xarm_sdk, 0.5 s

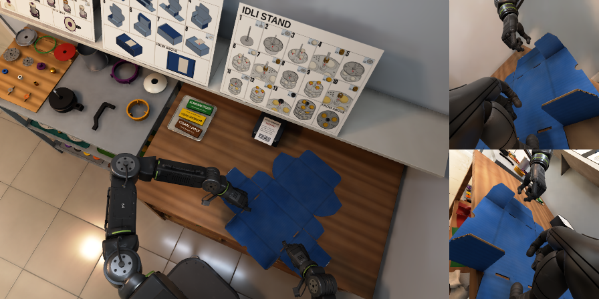R 461 -133 869, 5 16 -99, 34 93 17, 26, tips 13 12 90, 13 66 91, 5 36 62, -9 34 56, -18 33 50. L 470 115 869, 5 -16 -99, -27 95 -17, 28, tips 13 -11 91, 13 -66 92, 6 -36 62, -8 -34 55, -18 -32 50. Base. Camera 250 -7 2122, 27 24 -93, 67 -74 0
right.set_servo_cartesian([461.2, -133.5, 868.7, 170.1, -0.3, 160.0])
right.set_gripper_position(279)
right.move_thumb(13.3, 11.9, 90.4)
right.move_index(13.4, 65.9, 91.3)
right.move_middle(5.4, 36.1, 62.1)
right.move_ring(-8.6, 33.7, 55.6)
right.move_little(-18.1, 32.6, 49.7)
left.set_servo_cartesian([470.2, 114.9, 868.5, -170.2, -0.1, -163.9])
left.set_gripper_position(293)
left.move_thumb(13.0, -10.7, 91.3)
left.move_index(13.1, -65.7, 91.6)
left.move_middle(5.5, -36.4, 62.1)
left.move_ring(-8.0, -33.7, 55.0)
left.move_little(-17.6, -32.5, 49.8)
base.move(0.0, 0.0, 0.0)

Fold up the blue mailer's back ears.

right.set_servo_cartesian([592.0, -175.4, 850.0, 170.1, -0.2, 160.1])
right.set_gripper_position(268)
right.move_thumb(13.3, 12.5, 90.4)
right.move_index(12.6, 65.7, 91.2)
right.move_middle(5.6, 36.6, 61.5)
right.move_ring(-8.6, 33.7, 55.7)
right.move_little(-17.4, 32.7, 49.1)
left.set_servo_cartesian([604.3, 150.6, 849.3, -170.2, -0.1, -163.9])
left.set_gripper_position(270)
left.move_thumb(13.4, -12.6, 90.9)
left.move_index(12.8, -65.7, 91.6)
left.move_middle(5.5, -36.3, 62.1)
left.move_ring(-8.1, -33.8, 54.4)
left.move_little(-17.4, -32.5, 49.9)
base.move(0.1, 0.1, 0.0)
